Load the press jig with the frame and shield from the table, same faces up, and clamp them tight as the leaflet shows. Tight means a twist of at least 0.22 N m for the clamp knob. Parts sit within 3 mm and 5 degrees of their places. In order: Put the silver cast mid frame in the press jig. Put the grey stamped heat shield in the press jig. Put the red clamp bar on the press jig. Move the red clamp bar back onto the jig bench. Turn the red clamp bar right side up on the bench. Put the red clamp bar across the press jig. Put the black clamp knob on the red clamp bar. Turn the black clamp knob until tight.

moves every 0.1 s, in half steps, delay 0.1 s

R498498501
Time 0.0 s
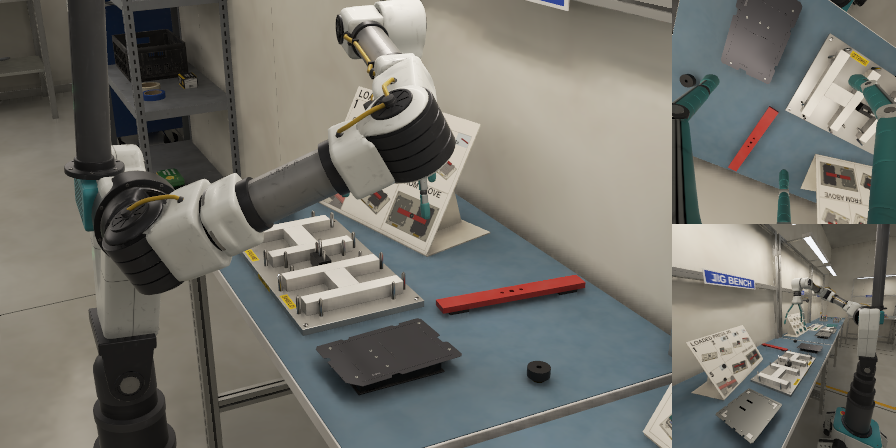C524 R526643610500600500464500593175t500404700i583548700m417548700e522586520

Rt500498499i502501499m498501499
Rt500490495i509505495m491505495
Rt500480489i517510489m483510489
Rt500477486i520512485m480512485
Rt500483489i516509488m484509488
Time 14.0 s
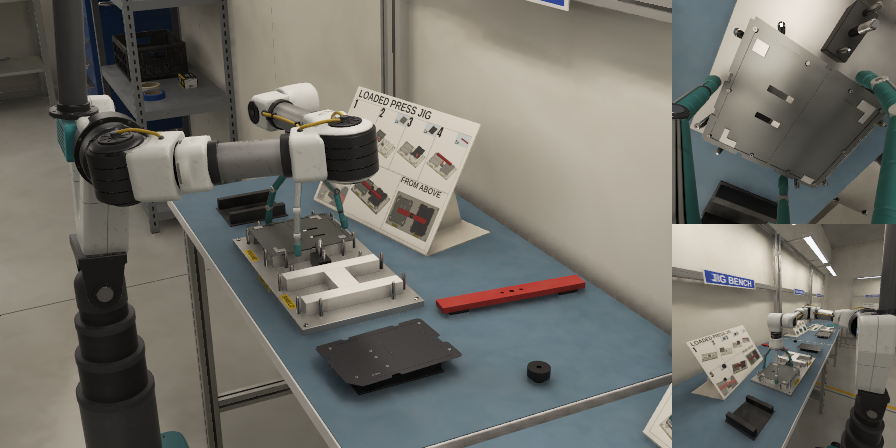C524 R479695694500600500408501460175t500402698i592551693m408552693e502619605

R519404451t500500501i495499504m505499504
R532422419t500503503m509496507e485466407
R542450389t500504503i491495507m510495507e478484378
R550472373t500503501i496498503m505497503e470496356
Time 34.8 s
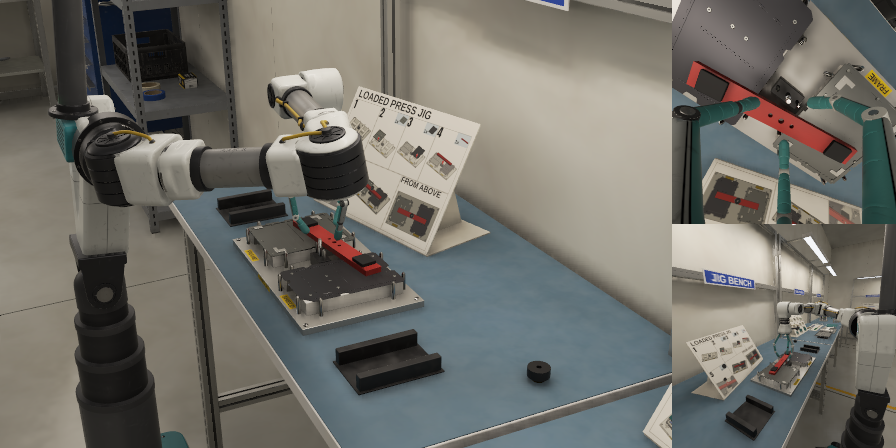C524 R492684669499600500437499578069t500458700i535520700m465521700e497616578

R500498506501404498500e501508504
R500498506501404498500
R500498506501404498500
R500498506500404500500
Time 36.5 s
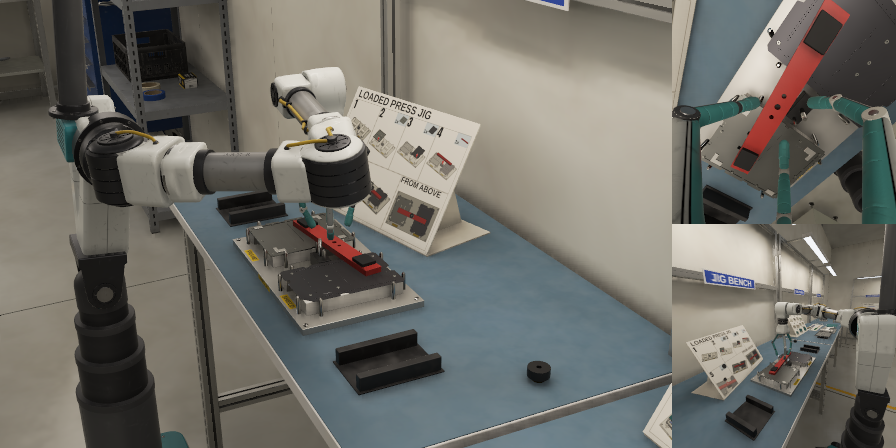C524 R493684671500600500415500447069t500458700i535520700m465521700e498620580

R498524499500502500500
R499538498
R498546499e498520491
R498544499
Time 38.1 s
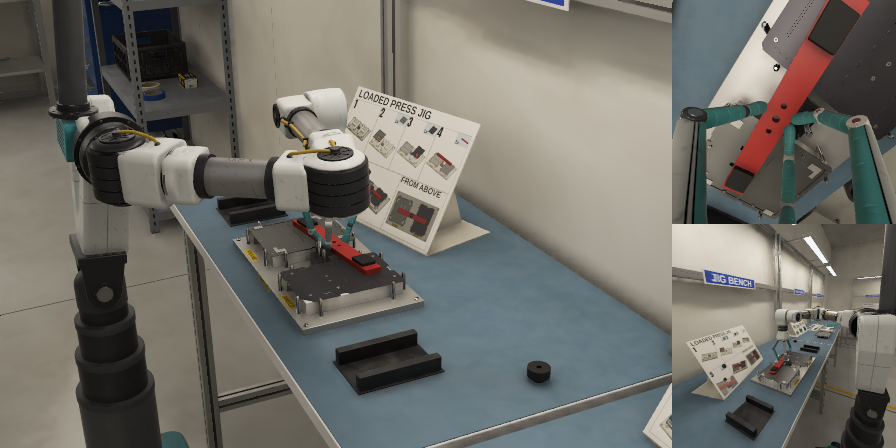C524 R494694671500600500414500448026t500470698i507512695m493512695e498624579

R502434486500502500500i483482491m517482491
R506422469
R519428435500504500500
R530444402500504500500t500529492i487482493m513482492
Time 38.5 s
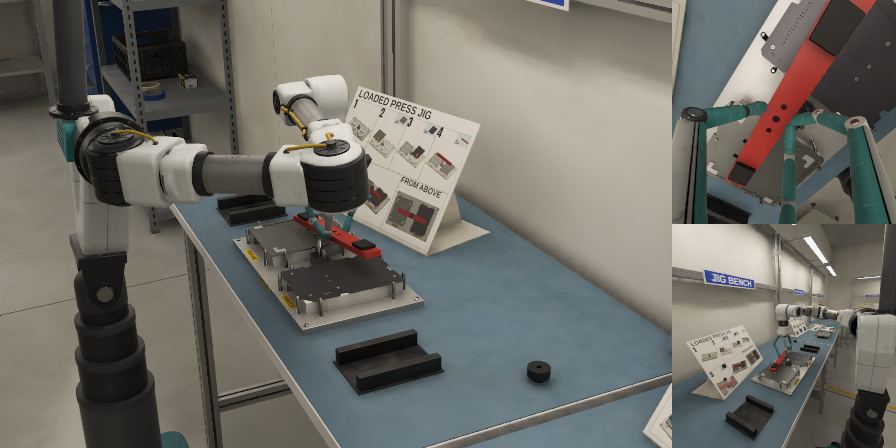C524 R495685667500600500414500449025t500470698i505513695m495513695e496620576

R538464378500506500500t500528492i489483493m512482492e444496382
R542480364t500527493i490483494m511482493e434504375
R543490360500506500500t500526493i491483494m510483493e425508375
R542494358i492483494e421512384
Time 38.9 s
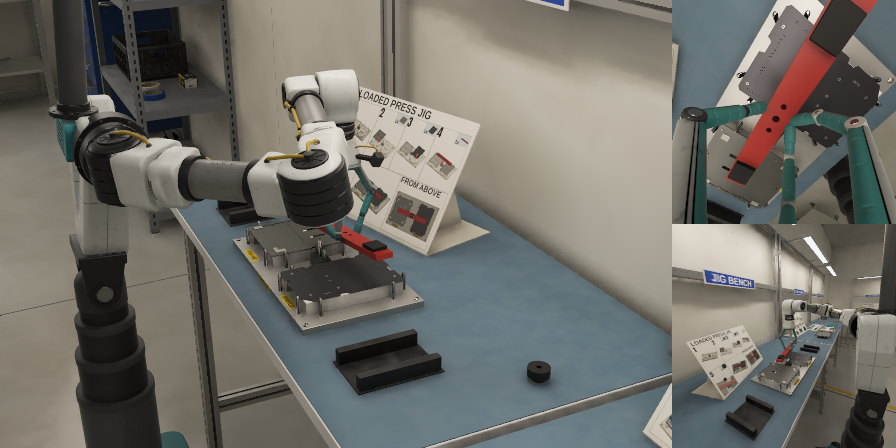C524 R501681650500600501413500451025t500470699i505512695m494512695e490619562

R542496358498506499500i492484495m509483494e416514387
R542494358498506499500e415514399
R544494358498506499500e413516405
R543494360498506499500t500526493i493483495e415514415
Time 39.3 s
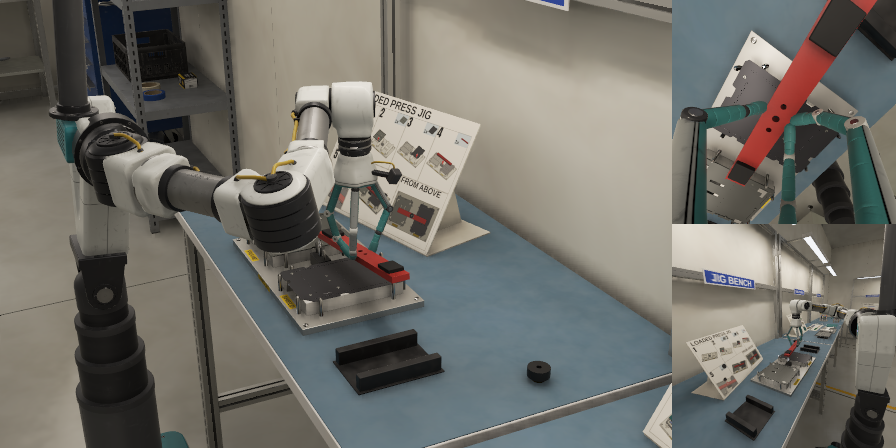C524 R508681626499600500411500454025t500469699i506512695m494512695e475622541

R544496358e415514424
R544496358498506499500t500525493m508483494
R544496358i491486494m510485494
R544496358501506498500
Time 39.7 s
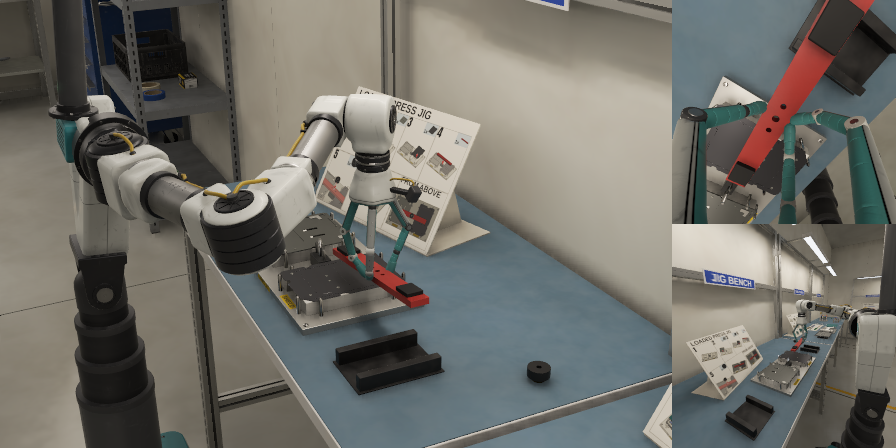C524 R516681604499600500410499457025t500469699i506512695m494512695e463623531

R543500360501506498500
R540508364499506498500
R532532386498506499500
R525552413
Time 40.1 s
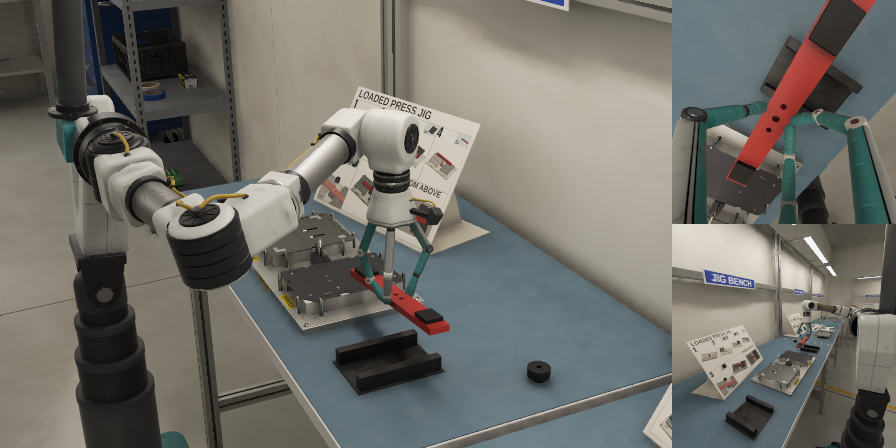C524 R522683583499600501409500459026t500469699i506512695m495512695e453625524

R514562448498504499500
R507560473
R501540490
R499522498
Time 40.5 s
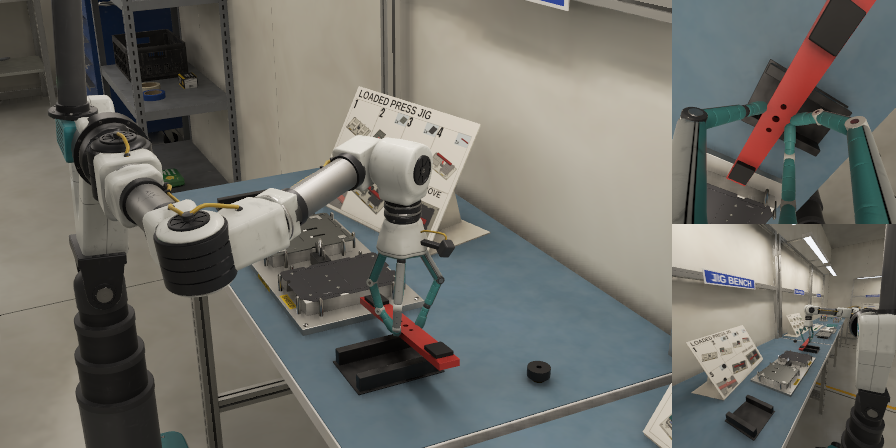C524 R524693576499600500408499461026t500469699i506512695m495512695e450626523

hold
hold
hold
hold
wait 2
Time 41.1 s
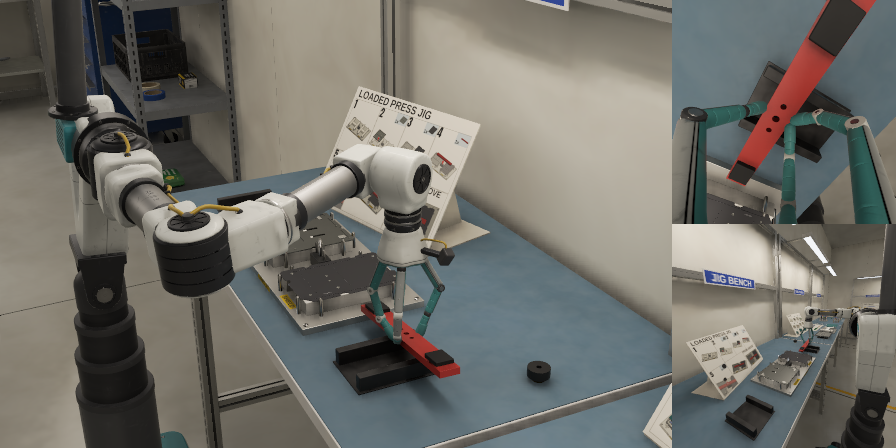C524 R525694576499600500408499461026t500469699i506512695m495512695e450626523

R497498505501500498500
R497502505
R497504505
R497506503
R497506503
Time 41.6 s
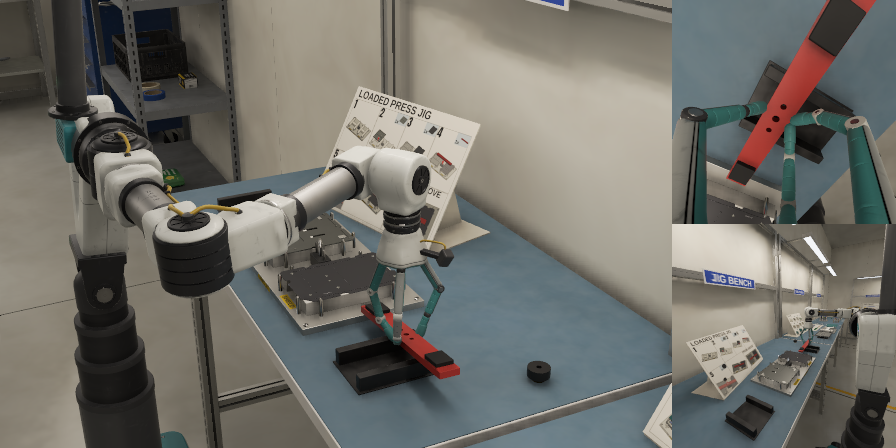C524 R525695577500600500408500461026t500469699i506512695m495512695e450626523

R498506501
R498506501
R496504501
R496504501
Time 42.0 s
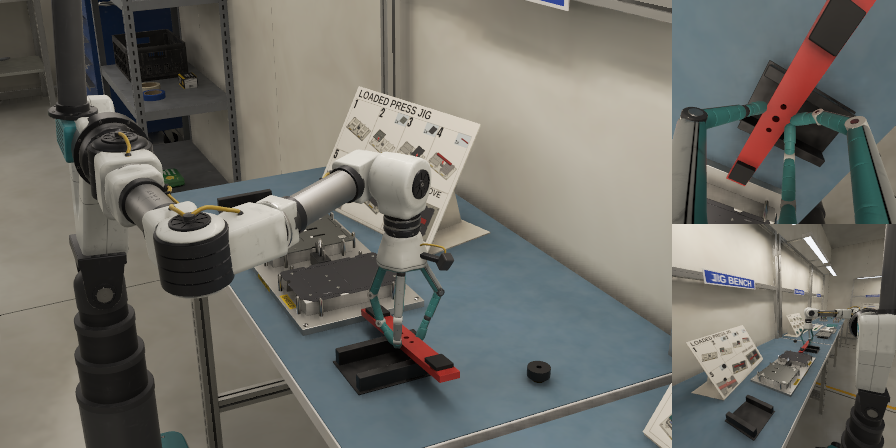C524 R525697577500600500408500461026t500469699i506512695m495512695e450626523

R496504501
R498504501
R498504501
R498504501
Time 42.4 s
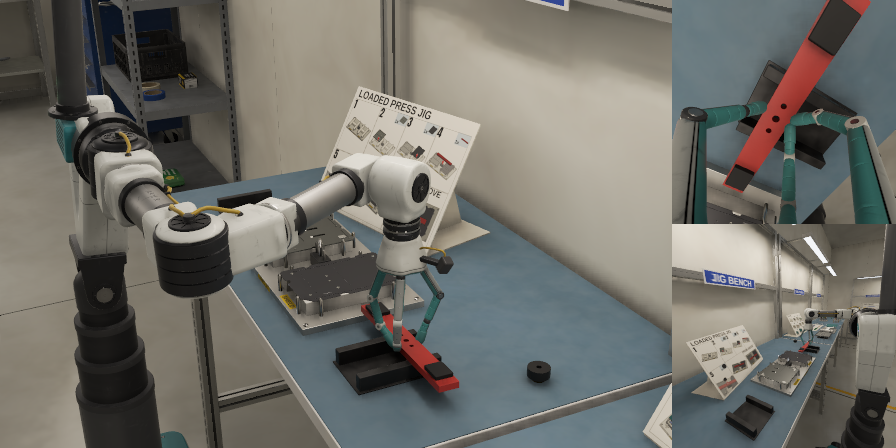C524 R525698577500600500408500461026t500470699i506512695m495512695e450626523

R498504501
Rt500526493i491484494m510484493
hold
hold
R498496501500500500500
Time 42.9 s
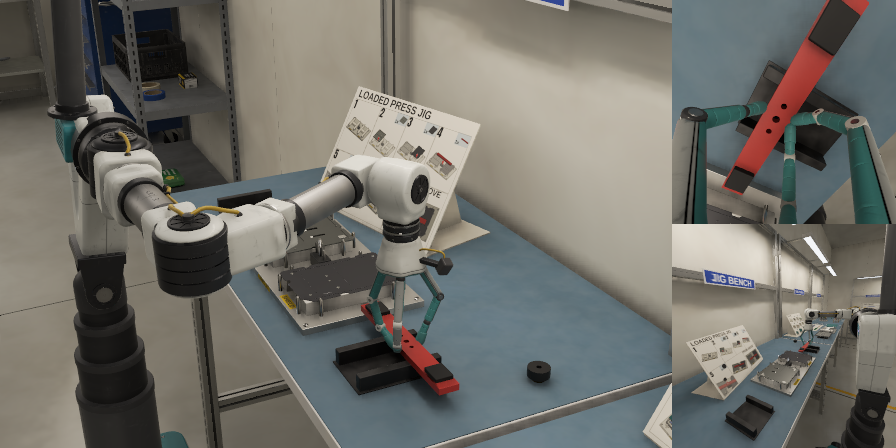C524 R525699577501600500408501461025t500470698i506513695m495513695e450626523

hold
hold
hold
R498496501
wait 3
R498498501t500518496i492490496m508490496
Rt500505499i498497499m502497499
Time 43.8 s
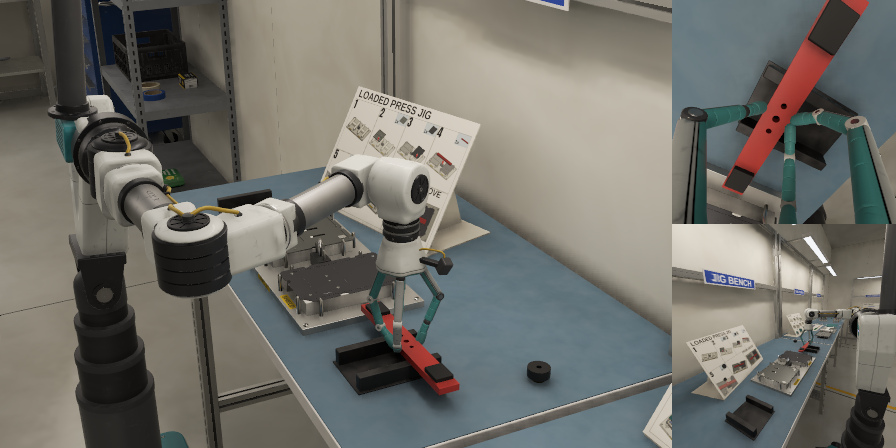C524 R525698577501600500408501461026t500470699i506513695m495513695e450626522

Rt500499500i501500500m499500500
Rt500499500i501500500m499500500
Rt500498500i502500500m498500500
Rt500498500i502500500m498500500
Rt500494500i510503501m489503501
Rt500488500i525508503m474508503
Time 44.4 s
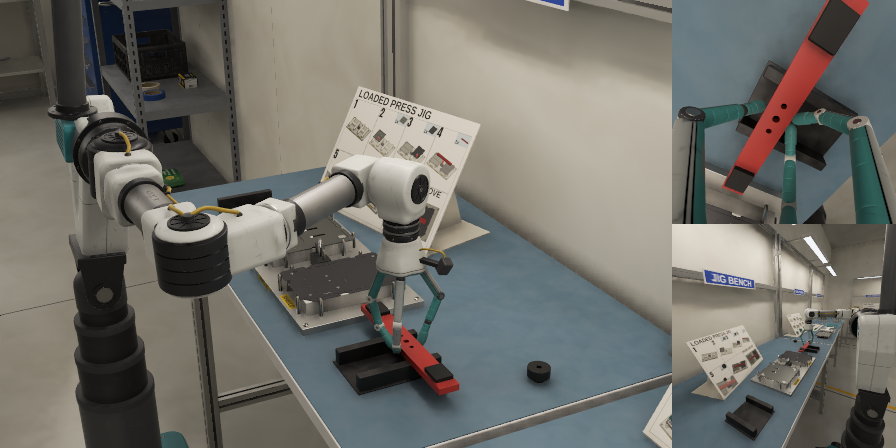C524 R525699577500600500408500461032t500466699i509515695m492515695e450626523

Ri526507503m473507503
Rt500495501i517504503m483504503
Rt500501501i506500501
Rt500503500i504500501
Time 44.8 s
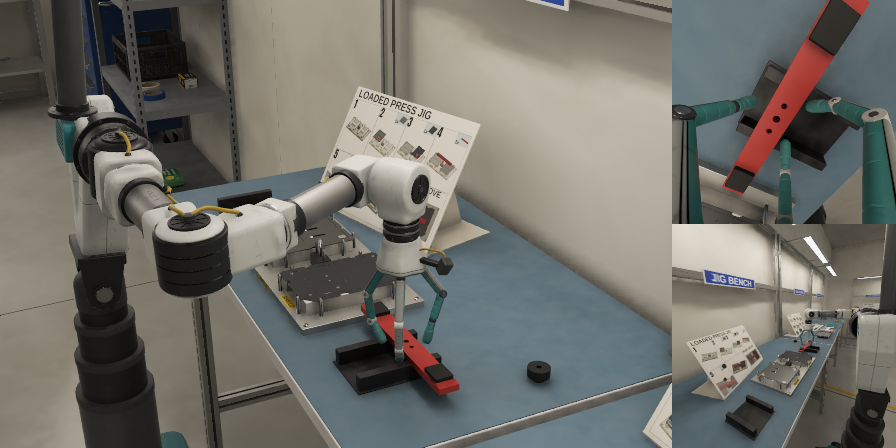C524 R525698577501600500408501461071t500455699i533521699m465522699e450626523

R498498499499500502500t500503500m500499500
R498496501497500512500i504500501
R499494504492500521500
R501494504488500528500
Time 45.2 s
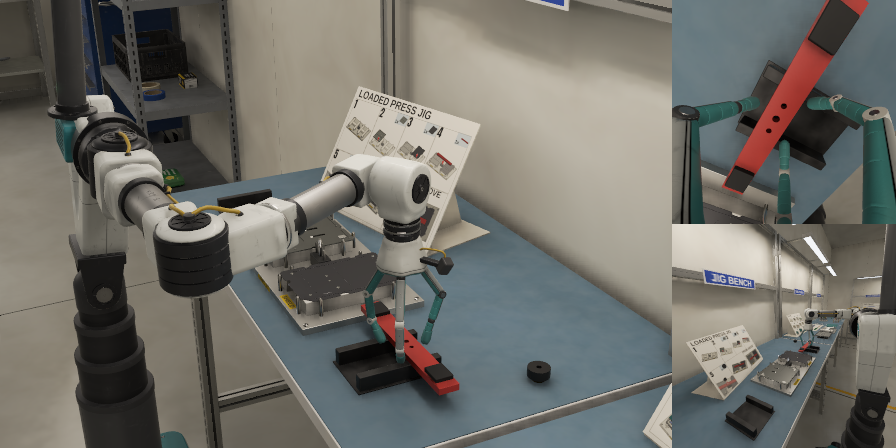C524 R524698577498600499408498461070t500458699i536520700m465521699e452626524

R504496507486500531500i500501500
R505500505486500531500i499500500
R503504505486500531500i498500500
R499508502486500531500
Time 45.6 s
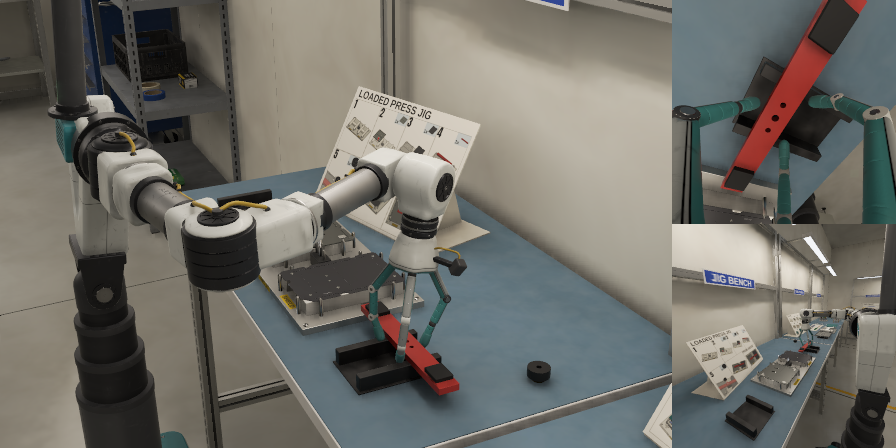C524 R524698577482598493410481462070t500459699i537521700m465521699e463627530

R494508500488500528500
R488506497490500522500
R483502495
R483496495
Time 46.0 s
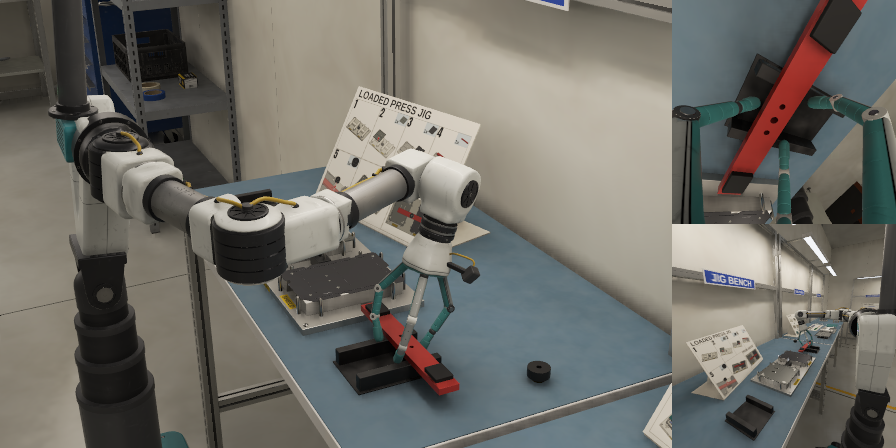C524 R523700576468594487414465463070t500459699i536521700m465521699e469628535

R486488496
R490482499501500498500
R492478500501500496500
R492474500502500494500
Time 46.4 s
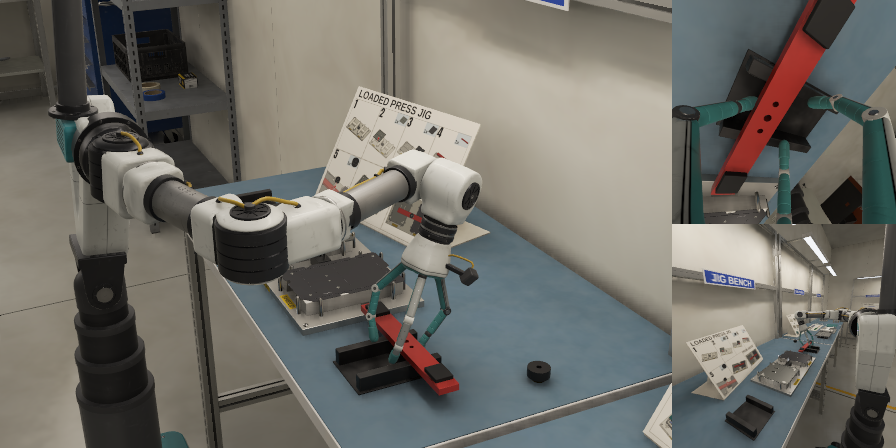C524 R521699576467593486414464464071t500457700i536521700m465521699e468628534

R488472497502500492500t500502500
R486472496504500493500
R485472496504500491500t500502500
R481474495504500491500t500503500
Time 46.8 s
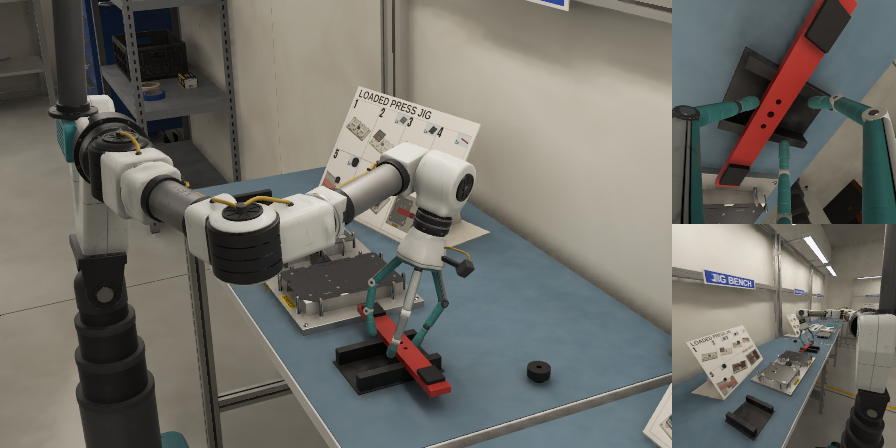C524 R520695575470595487413468463070t500457700i536521700m465521699e465627532

R477476492504500491500
R475480491504500491500t500503499
R473482491504500491500
R473488491504500491500t500499500
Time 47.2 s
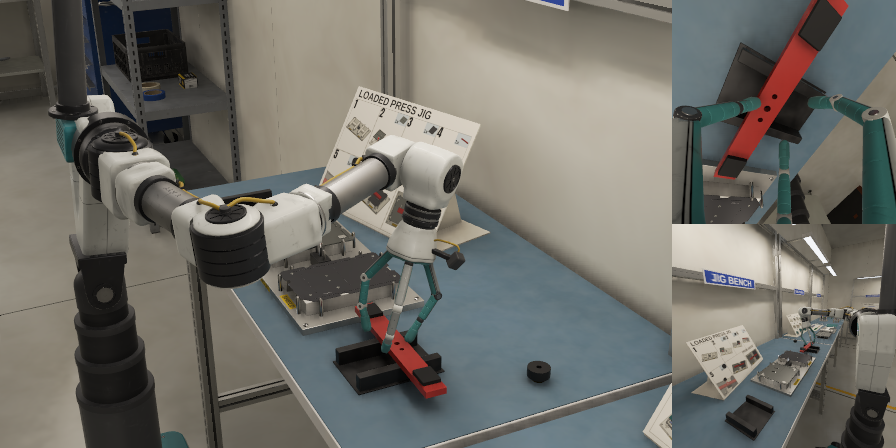C524 R518692574475596490411473462068t500460699i536521700m465521699e459626528

R473490493504500491500
R473494491505500489500
R473494491505500489500t500499500
R473496491506500485500
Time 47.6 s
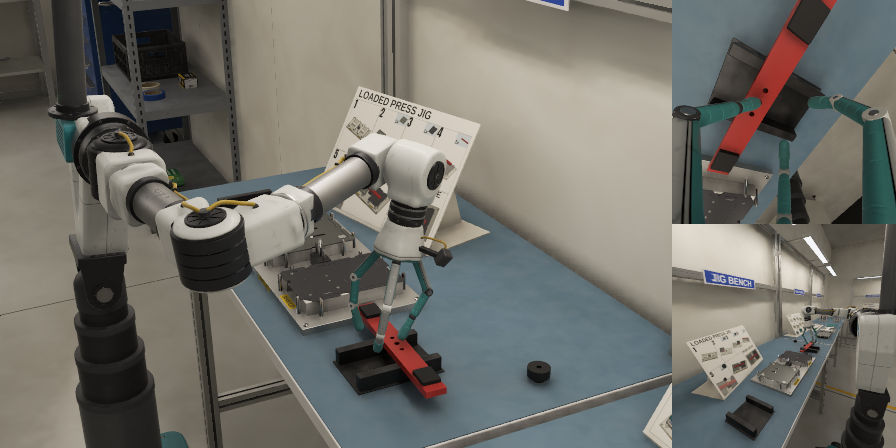C524 R514691573480598492410479462069t500459700i536521700m465521699e453626524

R475494491507500483500
R481488495507500481500
R488482497509500480500
R496480501510500478500
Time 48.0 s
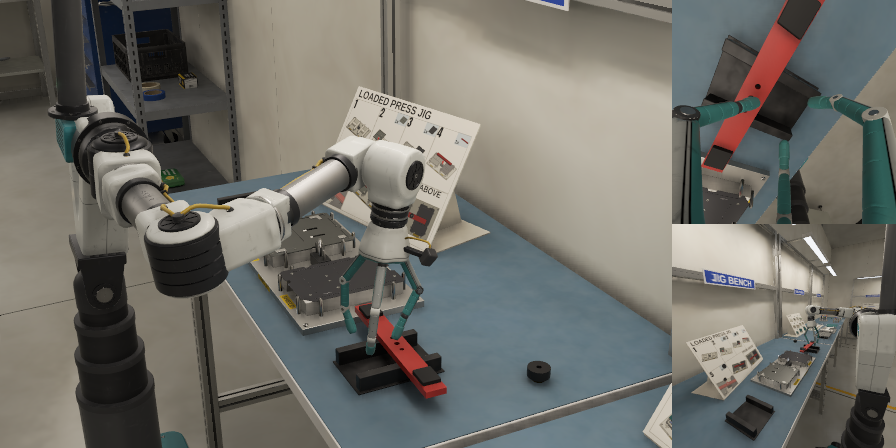C524 R512690571489599495409488461070t500458699i536521700m465521699e445625520

R501482502510500478500
R501486502507500483500
hold
hold
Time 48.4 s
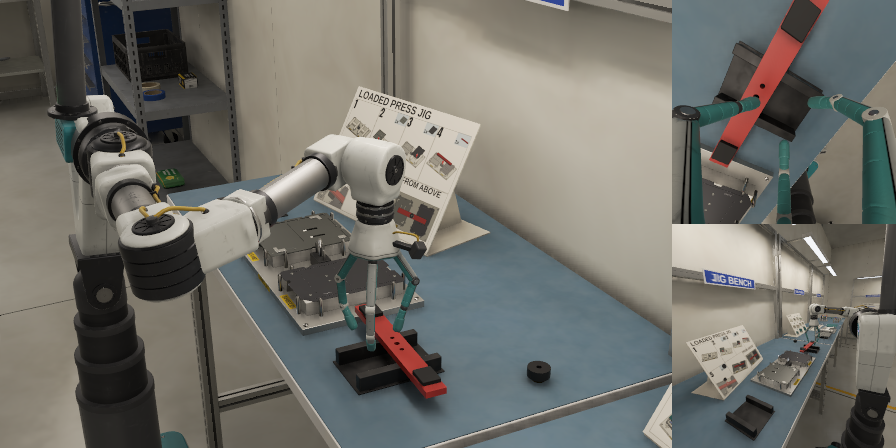C524 R513688572499600500408499461070t500458699i536521700m465521699e439625518

hold
hold
R510494511494504513500
R522490520489508526500
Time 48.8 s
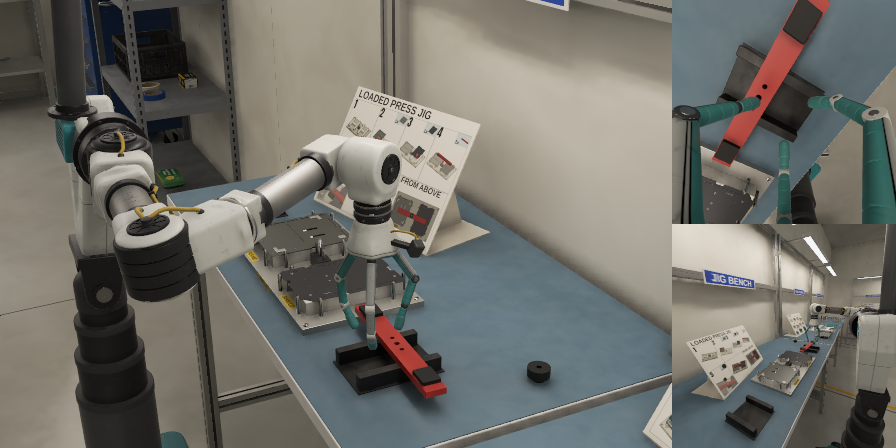C524 R513688572499600500408499461070t500458699i536521700m465521699e439625518

R535492526485508540500
R543494526482506543500
R541498523482502545500
R539502523482500545500e621502584
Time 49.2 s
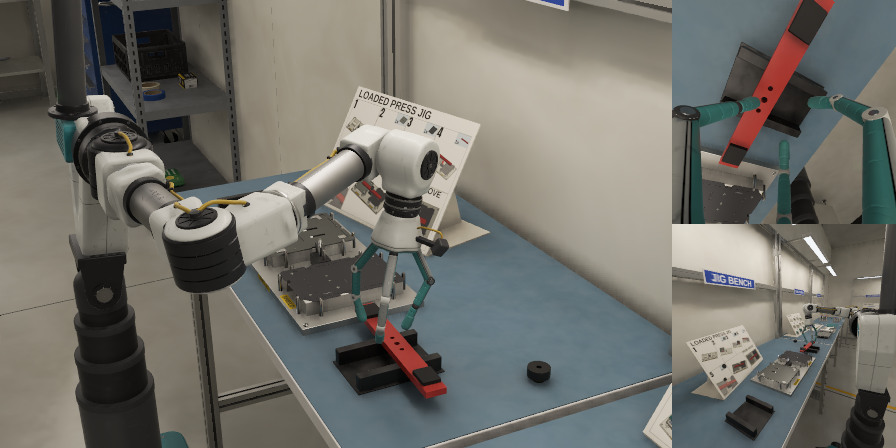C524 R518687575478597493409477466070t500458699i536521700m465521699e458626527

R538508522482498543500e608478584
R534508519483498541500e597458586
R531508514483500539500e590442590
R529510510483500539500e588436600
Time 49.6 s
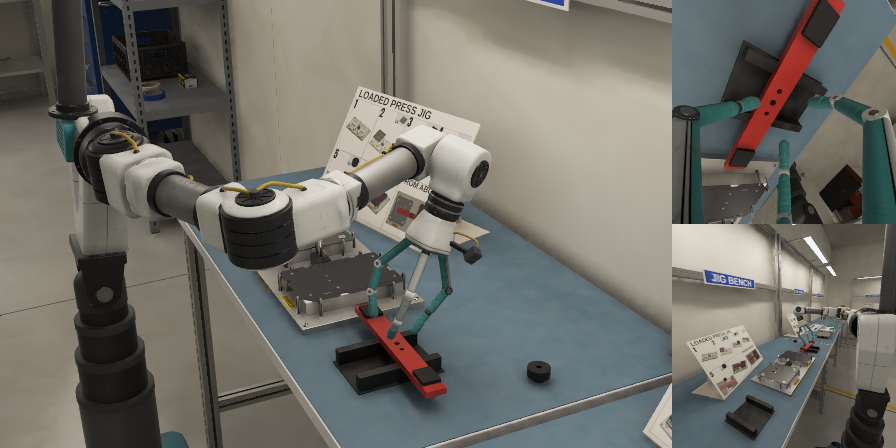C524 R522689577457589484417454468070t500458699i536521700m465521699e474622541

R529514510483500541500e591434619
R525516509481500542500e590442636
R521512508482500537500e579454632
R514506504e553472597
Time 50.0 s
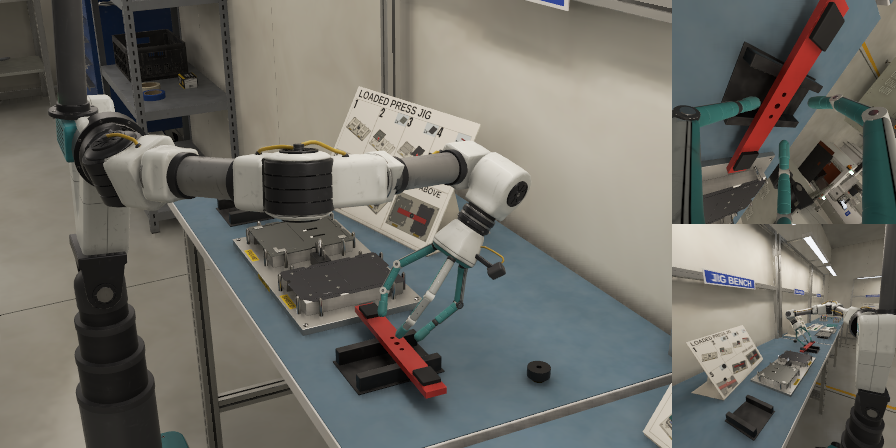C524 R525691578438575477430433473070t500458699i536521700m465521699e488612559

hold
hold
hold
hold
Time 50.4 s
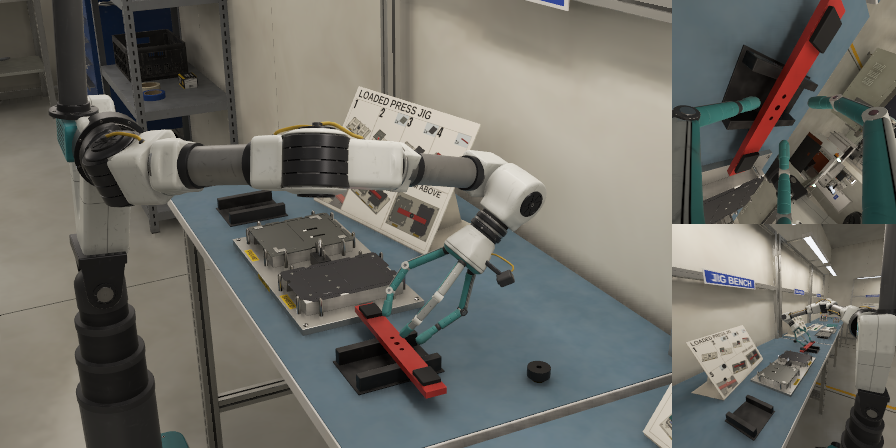C524 R526691578434571475434430475070t500458699i536521700m465521699e491610565

hold
R492508500
R488518499
R483526495
